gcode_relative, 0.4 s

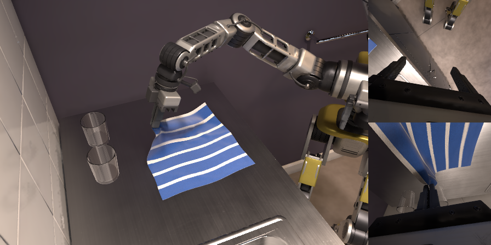R 462 -597 1043, 26 -22 -94, 65 76 0, 3. L 337 -55 1102, 0 0 -100, 0 100 0, 110. Camera 1040 -223 1637, -68 -33 -66, -41 91 -3

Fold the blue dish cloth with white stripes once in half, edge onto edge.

T1 G91 G1 X51.5 Y46.6 Z-12.3 A0.0 B0.0 C0.0 S0.0
